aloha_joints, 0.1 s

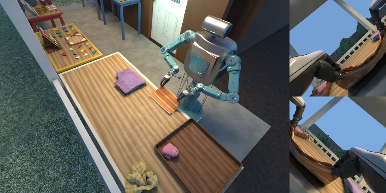R joints 35 39 -76 119 -42 -66 87, 479 -99 897, 66 10 -75, 74 11 66, 0, tips 15 38 125, 21 52 126, 2 51 126. L joints 34 43 -75 120 -42 -64 89, 477 123 897, 66 -9 -75, -74 11 -66, 0, tips 15 -37 126, 21 -52 126, 2 -51 126. Torso joints 328. Base. Camera 1275 599 1970, -40 -49 -77, -80 60 4
[0.588, 0.751, -1.305, 2.097, -0.733, -1.120, 1.551, 0.00, 0.015, -0.037, 0.126, 0.021, -0.052, 0.126, 0.002, -0.051, 0.126, 0.607, 0.679, -1.325, 2.068, -0.731, -1.149, 1.526, 0.00, 0.015, 0.038, 0.125, 0.021, 0.052, 0.126, 0.002, 0.051, 0.126, 0.328, 0.000, 0.000, 0.000]

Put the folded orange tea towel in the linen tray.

[0.656, 0.765, -1.261, 2.177, -0.562, -1.157, 1.444, 0.00, 0.018, -0.070, 0.110, 0.019, -0.029, 0.115, 0.005, -0.040, 0.120, 0.688, 0.689, -1.291, 2.148, -0.559, -1.198, 1.416, 0.00, 0.019, 0.070, 0.111, 0.019, 0.031, 0.116, 0.005, 0.040, 0.120, 0.329, 0.000, 0.000, 0.000]
